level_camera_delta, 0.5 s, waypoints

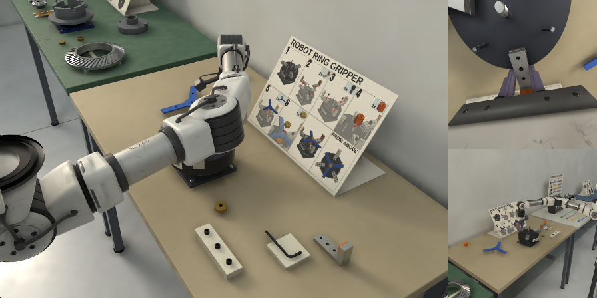R 20 679 1017, 0 100 1, -51 -1 86, 28. Base. Camera 796, 0 61 80, 100 -1 0

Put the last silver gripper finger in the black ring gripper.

R501492500500500499512 B500500500
